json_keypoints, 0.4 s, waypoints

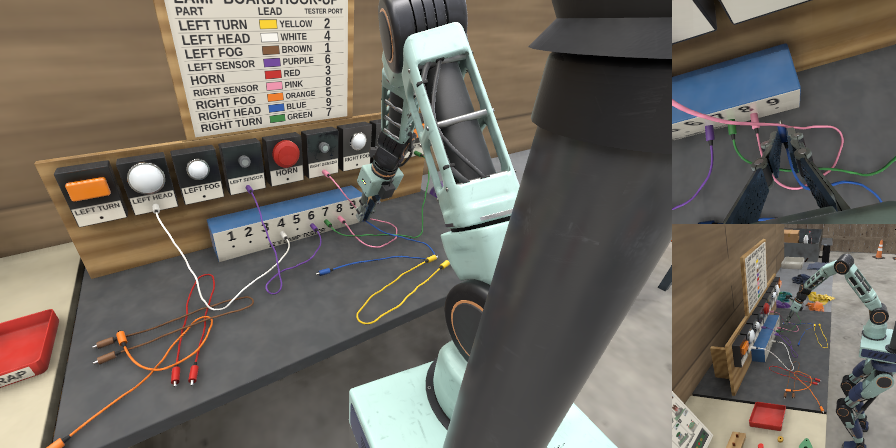R 629 -88 72, 43 7 -90, 15 -99 -1, 13. Base. Camera -158 268 558, 81 -28 -52, -33 -94 -1
{"arm": {"points": [577.7, -96.8, 180.5, 626.4, -72.3, 72.3, 631.2, -104.5, 72.1]}, "base": [0.0, 0.0, 0.000]}

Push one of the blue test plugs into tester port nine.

{"arm": {"points": [595.1, -92.8, 164.9, 645.6, -74.7, 57.0, 648.6, -94.4, 57.0]}, "base": [-0.7, 0.1, 0.000]}
